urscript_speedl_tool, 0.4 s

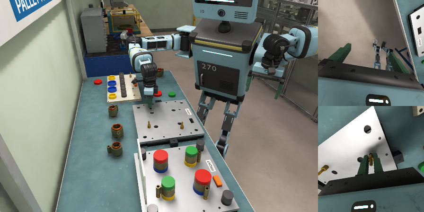R -52 648 1002, 0 100 0, 7 0 100, 15. L 446 462 811, 0 100 0, -83 0 55, 110. Base. Camera 1589, 0 55 84, 100 0 0

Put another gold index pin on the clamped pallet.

speedl(in_tool([0.001, -0.001, 0.021, 0.00, 0.00, 0.00]), a=5) # right
rq_move(255) # right
speedl(in_tool([0.000, 0.000, 0.000, 0.00, 0.00, 0.00]), a=5) # left
rq_move(0) # left
set_base([0.000, 0.000, 0.000])
